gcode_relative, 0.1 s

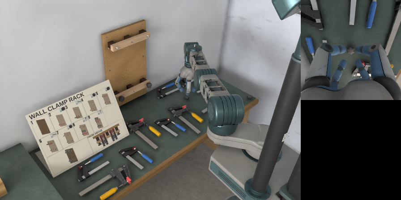R 675 -147 71, 0 0 -100, -78 62 0, 46, tips 0 -33 157, 32 0 157, 0 32 157, -32 0 158. Base. Camera -404 855 1119, 65 -45 -61, -57 -83 0

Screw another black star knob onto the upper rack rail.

G91 G1 X0.4 Y0.9 Z-4.8 A0.0 B0.0 C-1.5 S46.0
